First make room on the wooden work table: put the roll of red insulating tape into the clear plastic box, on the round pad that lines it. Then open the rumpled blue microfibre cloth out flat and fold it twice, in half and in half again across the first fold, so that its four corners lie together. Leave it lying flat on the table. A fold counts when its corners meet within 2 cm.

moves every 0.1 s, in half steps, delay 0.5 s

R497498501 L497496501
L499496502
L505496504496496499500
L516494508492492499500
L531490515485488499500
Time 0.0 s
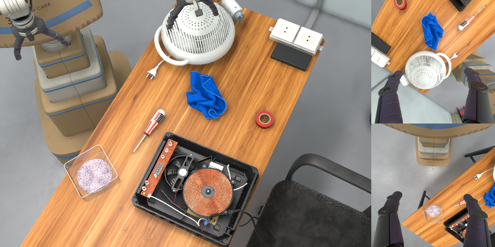C565 R381788448499600500596501529126t500426646i500574647e327722454 L497788470500600500404500472126t500575646i500426647e472720520

L546490521481482499500
L559492526477476500500
L566498529473472503500
L572506531469470503500e534540564
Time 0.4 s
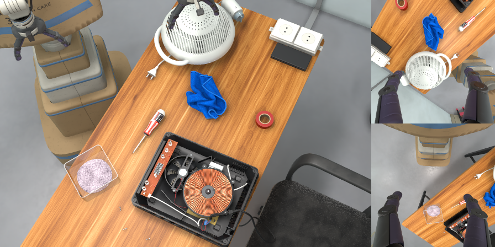C565 R381788447499600500596501529126t500426646i500574647e327722454 L499788471500600497405499469126t500575646i500426647e473720522

L578516531466466505500e537552569
L579528529466464507500e542568566
L577546522466462511500e546586560
L570562507465464515500e547598547
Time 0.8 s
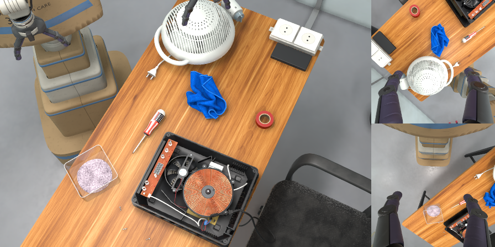C565 R382788448499600500596501529126t500426646i500574647e327722454 L511787475500598480411491455126t500575646i500426647e479725534

L562576487466466517500
L548584462467468520500
R495498502 L533588433469472521500e542618485
L515582401472478519500e538616461
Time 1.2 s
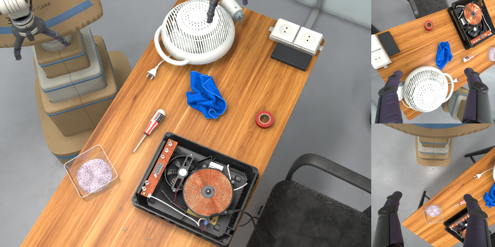C565 R382788448499600500596501529126t500426646i500574647e327722454 L528794480502590457427472438126t500575646i500426647e487739548

L497572369474482518500e532604435
L476550344477488515500e523586413
L460528336483492511500e516562399
L451508333488496504500e508538386
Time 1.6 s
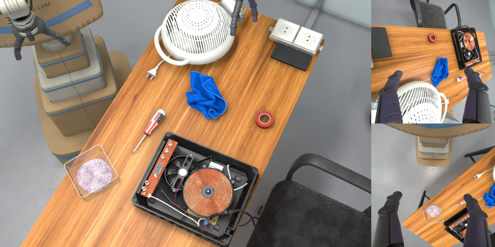C565 R382788448499600500596501529126t500426646i500574647e326722454 L540811472501577437448446433126t500575646i500426647e496763551

L448492351496500494500e502512386
L455492384506504483500e494490395
L473494424517506472500e487474414
L494494459523508466500e486460427
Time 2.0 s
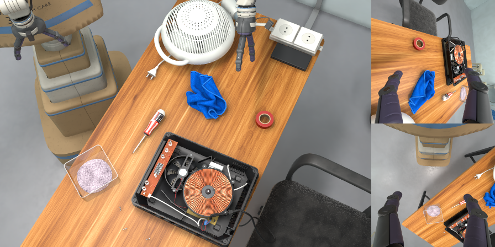C565 R381788448499600500596501529126t500426646i500574647e326721453 L536824441498567426462431439126t500575646i500426647e502781534

Re508502503 L514494492527506461500e486456446
L530488511530504460500e485456458
L539480523529502462500e484454462
L543470528528500465500e483456466
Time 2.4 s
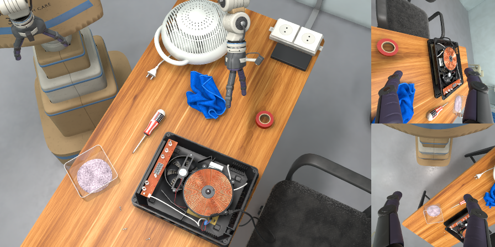C565 R381788447499600500596501529126t500426646i500574647e326722454 L528824415502570428454437437126t500575646i500426647e501780513

L543464533525498467500e484458473
L539462533522498470500e486462480
L534462529518498475500e487468483
L528466527516498480500e488478487
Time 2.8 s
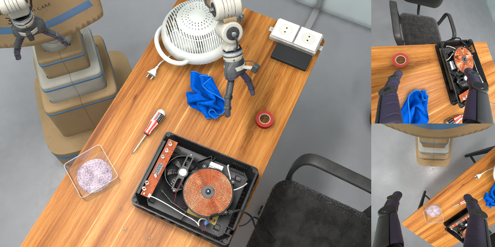C565 R381788448499600500596501529126t500426646i500574647e326722454 L535822416520580443438466430126t500575646i500426647e498771504

L520474520511498487500e488482485
L510484514505498491500
L502490507502498494500
hold
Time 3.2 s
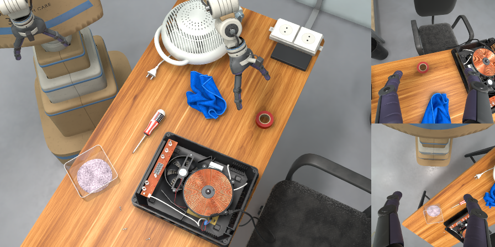C565 R381788448499600500596501529126t500426646i500574647e327722454 L544815422538582456434491426126t500575646i500426647e495763501

hold
L496496500
hold
R497502501 L495498502
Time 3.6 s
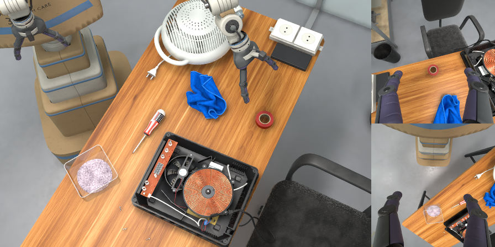C565 R381788448499600500596501529126t500426646i500574647e327722454 L548812426544581461434500425126t500575646i500426647e495760501

R497512501e504514500 L497510503e498518493
R497528501e505532498 L497528501e499538491
R496544500e503544492 L497544501e503552492
R496550500e502548488 L497548501500500500500e504556495
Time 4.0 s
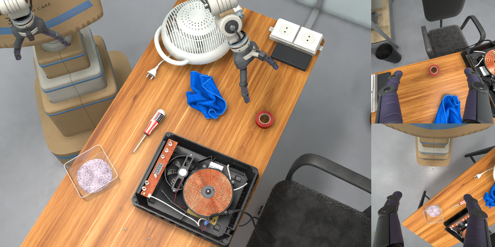C565 R381788448499600500596501529126t500426646i500574647e327722454 L548812425545581461434500425126t500575646i500426647e494760500

R495546502e503546491 L497546503e504554495
R497542503e504544495 L496540505e504550495
R497534503e504540501 L494532504e502548494
R497522503e505532510 L495516502e499540491
